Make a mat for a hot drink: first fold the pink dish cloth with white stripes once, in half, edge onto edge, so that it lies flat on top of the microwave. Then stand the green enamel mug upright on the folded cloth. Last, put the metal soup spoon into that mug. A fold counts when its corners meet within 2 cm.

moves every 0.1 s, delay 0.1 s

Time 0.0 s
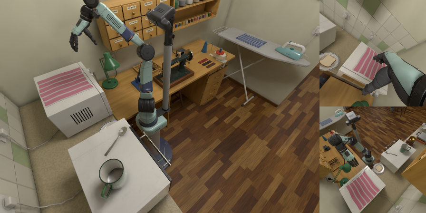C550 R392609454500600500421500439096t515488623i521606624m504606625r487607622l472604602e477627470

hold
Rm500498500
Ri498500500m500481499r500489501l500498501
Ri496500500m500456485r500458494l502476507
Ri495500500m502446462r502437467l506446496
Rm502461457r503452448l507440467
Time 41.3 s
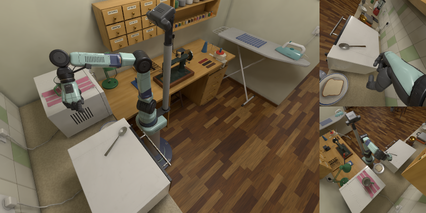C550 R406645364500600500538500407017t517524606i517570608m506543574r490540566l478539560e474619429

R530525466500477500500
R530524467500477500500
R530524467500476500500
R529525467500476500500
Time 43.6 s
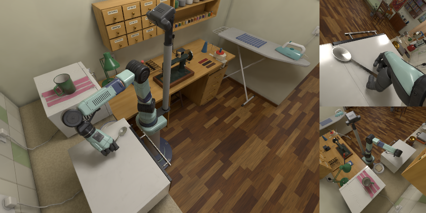C550 R436675328500600500590500457017t517524606i517570608m506543574r490540566l478539560e470621410

R500514500
R500510500
R499507500
R499504500
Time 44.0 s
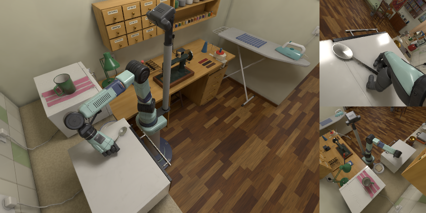C550 R436680328500600500590500457017t517524606i517570607m506543574r490540566l478539560e470621410

R499504500
hold
Ri499500501
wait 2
Rt500505500i500496501
hold
Rt501504500
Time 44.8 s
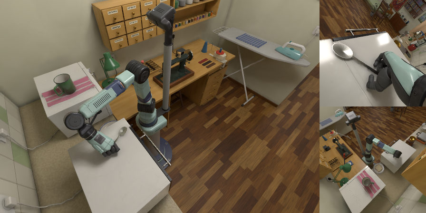C550 R436680328500600500590500457014t517526606i517568607m506543574r490540566l478539560e470621410

Ri501496501
Ri500496501
Rt500502501i500496501
Rt500503501i500496501
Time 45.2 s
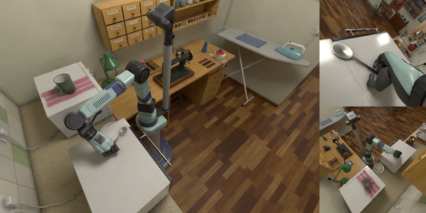C550 R436680328500600500590500457009t517529606i518564607m506543574r490540566l478539560e470621410

Rt500503500i500496501
Rt500503500i500496501
R500504500500499500500t500503500i500496501
Rt500503500i500496501
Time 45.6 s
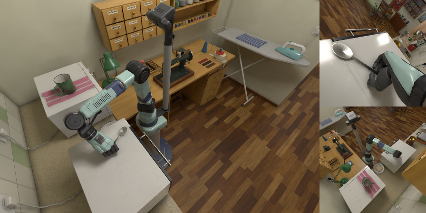C550 R436680328500600500590500457005t517532606i518561607m506543574r490540566l478539560e470621410

Rt500503500i500496501
Rt500498500i500496501
Ri500498501
R498504501t501504498i501496498m500500499r500500499l501500499
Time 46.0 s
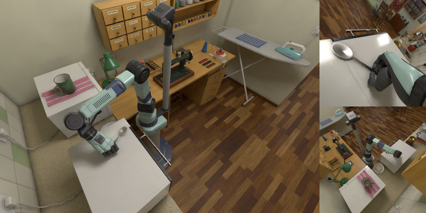C550 R437680328501600500591499458003t517533606i518558607m506543574r490540566l478539560e470621409

Rt501513494i502490494m500500497r500500497l501500497
Rt502519490i503484490m500500497
Rt502517491m500500497r500500497l501500497
R499502501m500500497r500500497
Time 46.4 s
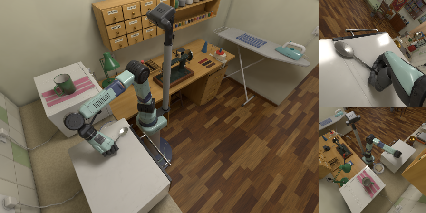C550 R436680328500600500591499458000t518537604i519558607m506543571r490540563l479539557e470621409

R500501501t502514493m500500497r500500497l500500498
R500497501i503483489m500500497r500500497l500500498
R500491500
R500483500t501514493m500500497r500501497l500501498
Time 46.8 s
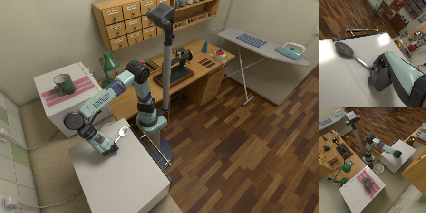C550 R436679328500600500591500458000t518538604i519557608m506544567r490540560l479540555e470621409

R500473500
R500470500i504483487m500500497l500501498
R500478500t500511495i504482486m500501498r499501498l500501498
hold
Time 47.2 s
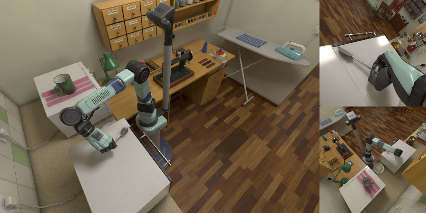C550 R436670328500600500591500458000t519541602i518557609m506544564r490541557l478541552e470621410

hold
Rt501512495i504483487m500501499r500502499
hold
hold
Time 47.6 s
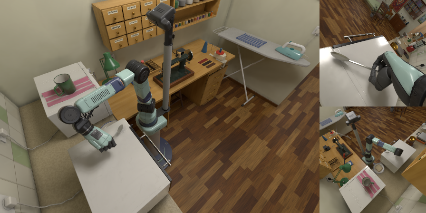C550 R436669328500600500591500458000t518540604i519553606m506545563r490543556l478541551e470621410

R497495503500501501500
R495490506499502501500
R491483511499504502500
R488478514498504503500
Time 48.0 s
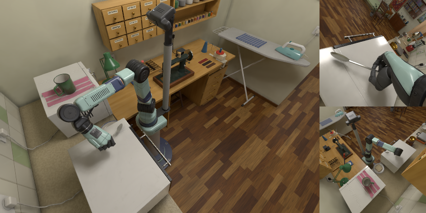C550 R435667330499600499590501456000t517540604i519553606m506545562r490543556l478541551e470621412

R483473520498506505500
R478468525497508507500
R472465532496511508500
R467465536495513510500
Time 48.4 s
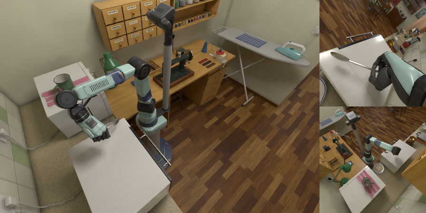C550 R428657338492600496585505448000t517540604i519553606m506545562r490543556l478541551e471619419

R464466540494515511500
R462466541494515512500
R461467542494515512500
R461468542494516512500
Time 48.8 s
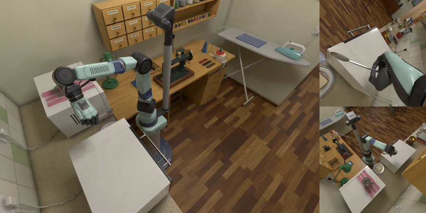C550 R415645351478597492574511434000t517540604i519553606m506545562r490543556l478541551e474619429

R461469542493516513500
R461469542493516513500
R461469542494516513500
R461469542494516512500
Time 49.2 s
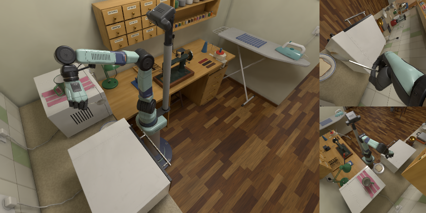C550 R401634366462592490558515420000t517540604i519553606m506545562r490543556l478541551e476619436

R461470542494516512500
R460473543494516513500e504501513
R459476544493516513500
R458480544493517514500
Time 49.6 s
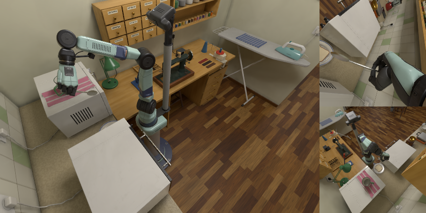C550 R387625380447585492539516410000t517540604i519553606m506545562r490543556l478541551e478619439

R457483544493517514500
R457487545493517514500
R457489544493517513500
R457490545493518514500
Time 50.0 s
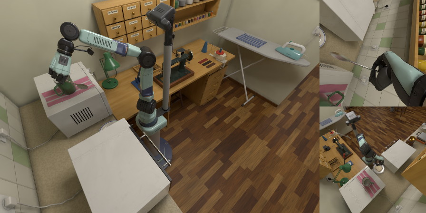C550 R372619396434575497518512402000t517540604i519553606m506545562r490543556l478541551e480619442

R457491544493518514500
R457491545493517514500
R457491544494517514500
R458491543494517513500
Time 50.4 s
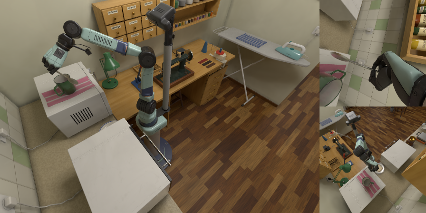C550 R359616409424565505499506400000t517540604i519553606m506545562r490543556l478541551e481619442

R460493541494516512500
R462495538494514511500
R467498534495512510500
R471501530496509508500t503513495i504483487
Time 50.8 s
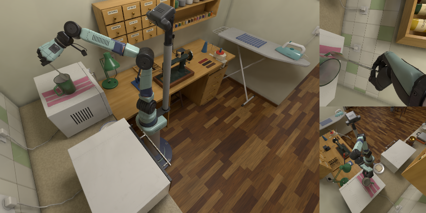C550 R344613425417554516479497402000t517540604i519553606m506545562r490543556l478541551e478619436

R477503525498507506500
R481505520499505504500
R485504516499504503500
R488504512
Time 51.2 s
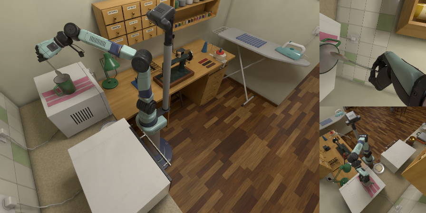C550 R336614432416550520473493404000t518540605i519553607m506545562r490543556l478541551e474619430

R492503509499502501500
hold
hold
hold
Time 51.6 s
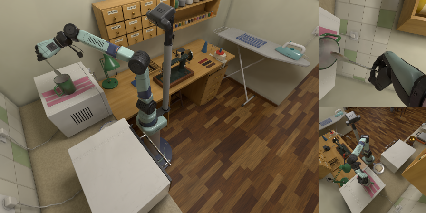C550 R334615435415549521471492405000t518540605i519553607m506545562r490543556l478541551e471619427

hold
R500505499
R500511499
R500518499
R500523500500500499500
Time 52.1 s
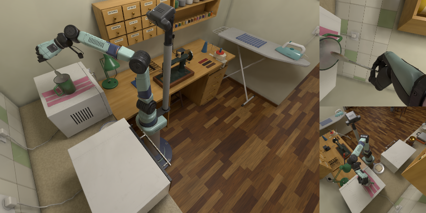C550 R334617435415549521471492404000t518540605i519553607m506545562r490543556l478541551e472619428

R500531500
R500538500500499498500
R500541500
R500540500
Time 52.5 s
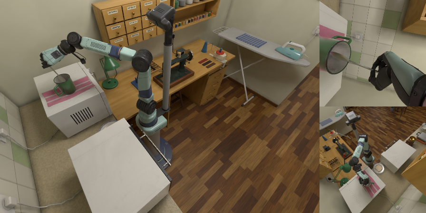C550 R334630435416550521472493404000t518540605i519553607m506545562r490543556l478541551e476619433

R500536500500500498500
R500530500
R500523501
R500518501
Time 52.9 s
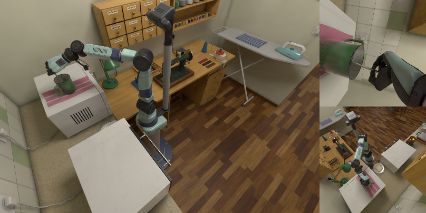C550 R334641435417552521472493404000t518540605i519553607m506545562r490543556l478541551e477619434

R500512501
R500508500
R500505500
hold
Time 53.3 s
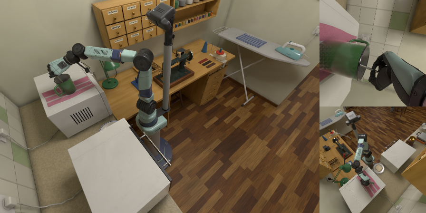C550 R334644435417552521472493404000t517540605i519553607m506545562r490543556l478541551e477619434

hold
hold
hold
Rt502507497i502491493
Rt500500499i500499500
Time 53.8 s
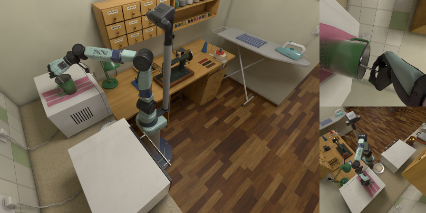C550 R334644435417552521472493404000t517540605i519552607m506545562r490543556l478541551e477619434

Rt500498500i500502500
R500501500500500500500t500496500i500504500
Rt500491501i499512500m500499503r500499502l500499501
Rt499479502i497523499m500499506r500496503l501497503
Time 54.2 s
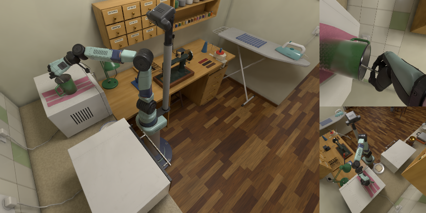C550 R334645435417552521472493404000t517536605i519556607m506545563r490543556l478541551e477619434

Rt498485502i497518500m500500506r500499505l501498505
Rt499490501i498509500m500500506r500499504
Rt500497499m500500505r500500506l500500502
Rm500499504l500500502
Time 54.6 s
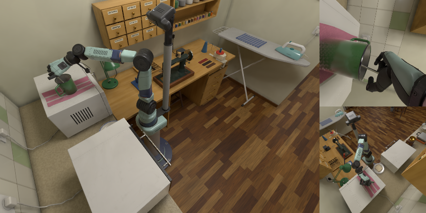C550 R334645435417552521472493404027t516518607i516576607m506544570r490541561l479539556e477619434

Rm500499503
Rr500500502l500500502
hold
Rl501500502
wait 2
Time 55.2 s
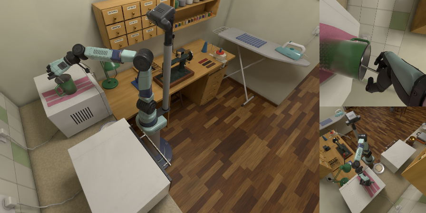C550 R334645435417552521472493404027t516518606i516576607m506543574r490540566l479539560e477619434

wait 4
Re499500496
hold
hold
hold
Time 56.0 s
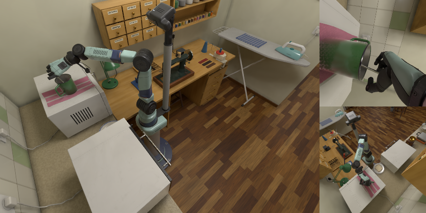C550 R334645435417552521472493404027t516518606i516576607m506543574r490540566l479539560e476619433

R502499498
R505498498e506500501
R510497497
R514496497
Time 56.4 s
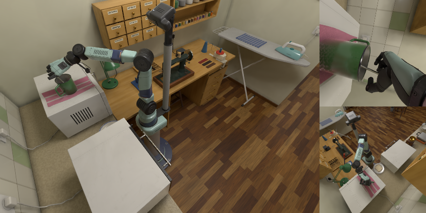C550 R336644434417552521472493404027t516518606i516576607m506543574r490540566l479539560e478619434

R519493496
R524490494
R530483493
R534475492
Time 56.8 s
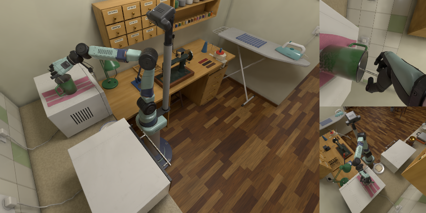C550 R343641432417552521472493404027t516518606i516576607m506543574r490540566l479539560e486620439

R537467491e533507512
R537460491e530506501
R538457491e528506493
R538456491e525505492
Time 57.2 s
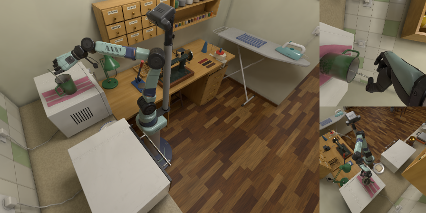C550 R354631430417552521472493404027t516518606i516576607m506543574r490540566l479539560e495621442

R531465493e519505495
R518479495
hold
hold
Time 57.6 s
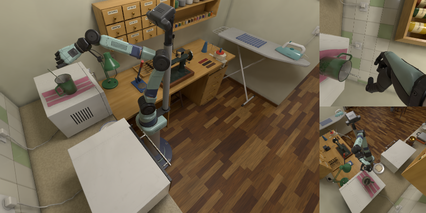C550 R363620427417552521472493404027t516518606i516576607m506543574r490540566l479539560e502623440

hold
hold
hold
hold
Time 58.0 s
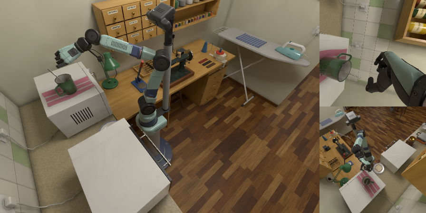C550 R363620427417552521472493404027t516518606i516576607m506543574r490540566l479539560e502623440

hold
hold
hold
hold
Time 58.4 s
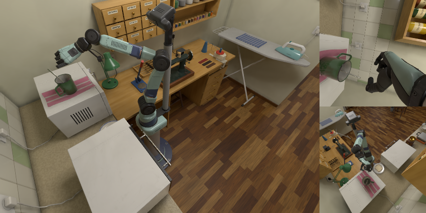C550 R363620427417552521472493404027t516518606i516576607m506543574r490540566l479539560e502623440

done
